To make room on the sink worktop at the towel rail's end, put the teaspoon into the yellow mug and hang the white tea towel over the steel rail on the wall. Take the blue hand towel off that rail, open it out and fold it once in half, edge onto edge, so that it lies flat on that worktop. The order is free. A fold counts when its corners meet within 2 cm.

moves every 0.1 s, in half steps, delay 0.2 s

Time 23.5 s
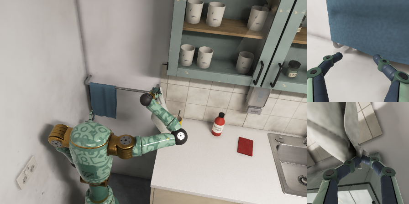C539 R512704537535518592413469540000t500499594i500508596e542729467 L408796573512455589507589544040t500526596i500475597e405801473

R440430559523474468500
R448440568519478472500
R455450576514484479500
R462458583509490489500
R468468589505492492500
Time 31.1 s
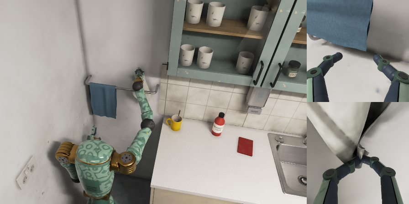C539 R488723595504497600400500504000t500499594i500508596e510765510 L408833573512455589507589544040t500526596i500475597e399839473

R480528406504512502500
R482538414484516505500
R483548422459518506500
R484560430445520509500
R487570441445522509500
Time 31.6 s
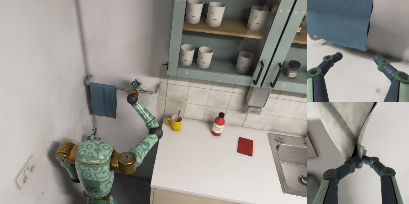C539 R484731573514505599401498514000t500499594i500508596e517771505 L408833573512455589507589544040t500526596i500475597e399839473

R492582459463516507500
R494590473484508503500
R497594486492506501500
R500596498492508501500
R503590514496506500500
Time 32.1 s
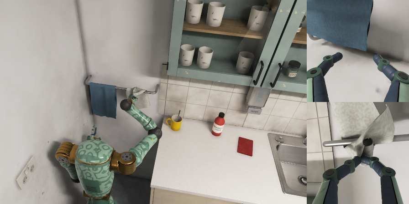C539 R482754562525538589404499528000t500499594i500508596e517778505 L408833573512455589507589544040t500526596i500475597e399839473

R503582528
R504570541500502500500
R508560549
R507552553
R507544551
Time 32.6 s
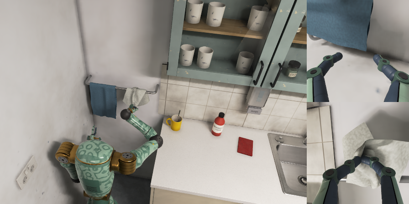C539 R484778571529541587405499532000t500499594i500508596e518789502 L408833573512455589507589544040t500526596i500475597e399839473

R506532539
R504520522t500529471i500461451
R501508508t500521483i500465468
Rt500501497i500484490
R498498498t500480502i500512500
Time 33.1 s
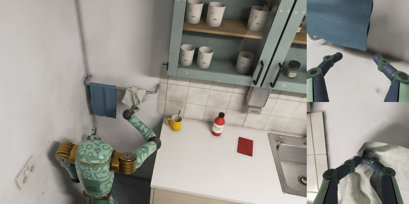C539 R485787580529540587405500532000t500499594i500508596e516792503 L408833573512455589507589544040t500526596i500475597e399839473

Rt500477502i500516500
Rt500476502i500520501
Rt500490501i500511501
Rt500499500i500504500
hold
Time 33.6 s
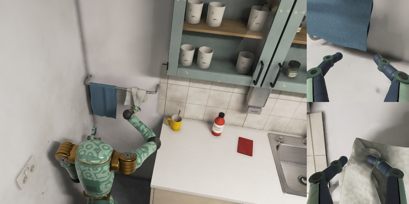C539 R485787580529541587405500532038t500474596i500523597e516792503 L408833573512455589507589544040t500526596i500475597e399839473

Ri500499500
hold
hold
hold
hold
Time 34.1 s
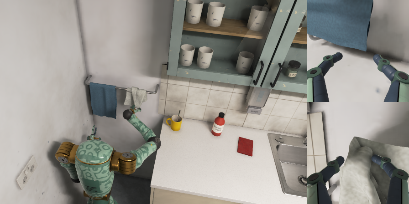C539 R485787580529541587405500532035t500477596i500523597e516792503 L408833573512455589507589544040t500526596i500475597e399839473

R500496502
hold
R498496500
hold
hold
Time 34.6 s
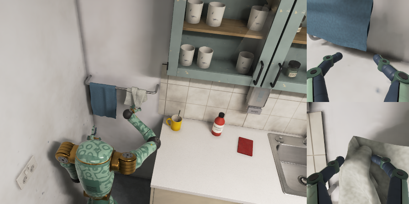C539 R485786581529541587405500532035t500477596i500523597e515792503 L408833573512455589507589544040t500526596i500475597e399839473

hold
hold
hold
R497502488
R492506473
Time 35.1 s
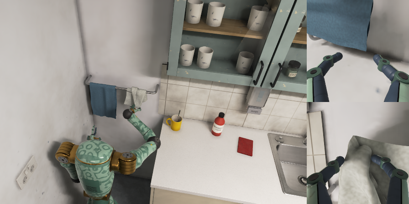C539 R485786581529541587405500532035t500477596i500523597e515792503 L408833573512455589507589544040t500526596i500475597e399839473

R484514456e511508489
R477522446500496500500
R470530455498480500500
R464536475496462500500
R457544492496448498500
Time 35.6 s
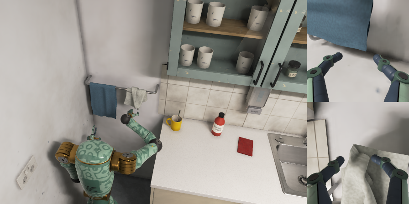C539 R480791570523541588403500525035t500477596i500523597e519795499 L408833573512455589507589544040t500526596i500475597e399839473

R451548504496440498500 L498498500
R449550507496438500500 L497498508
R447552509496436500500 L494498518
R447550511496436500500 L491498533
R449546511496438500500 L489498549
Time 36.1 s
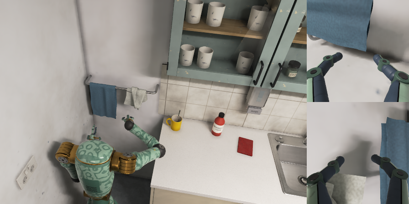C539 R466805571474545585405501470035t500477596i500523597e523798493 L407833575512455589507589544040t500526596i500475597e399839475

R452540518496450500500 L487498559500496498500
R455530526498464500500 L486498561500492496500
R459520536500480500500 L489498559501490494500
R464512543 L489496553501490494500
R473508536 L490496539500492496500
